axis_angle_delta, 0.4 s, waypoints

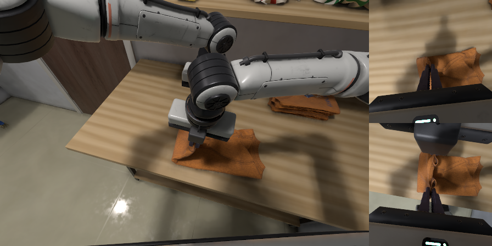R 382 -46 904, 22 2 -97, -31 -95 -9, 6. L 508 -82 904, 15 1 -99, -31 -95 -5, 6. Base. Head -3 52. Camera 146 -4 1294, 62 -3 -78, -5 -100 0

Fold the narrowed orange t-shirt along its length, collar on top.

right position: 0.1 2.1 -0.1; rotation: 0.09 -0.08 0.99 3.5; gripper: 0.8
left position: 0.4 2.8 -0.1; rotation: 0.12 0.00 0.99 3.4; gripper: 0.7
base: 0.0 0.0 -3.3
head: 0.4 0.1
